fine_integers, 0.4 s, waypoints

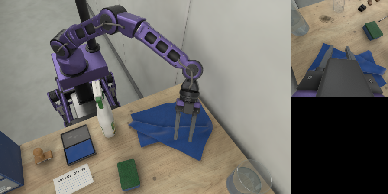R 685 271 87, 55 -38 -74, -56 -83 0, 40. Camera 915 10 751, -54 26 -80, 43 90 0
68480,27067,8676,26260,-8066,10111,4012

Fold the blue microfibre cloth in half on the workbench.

72535,30029,6353,27978,-4459,10777,4012
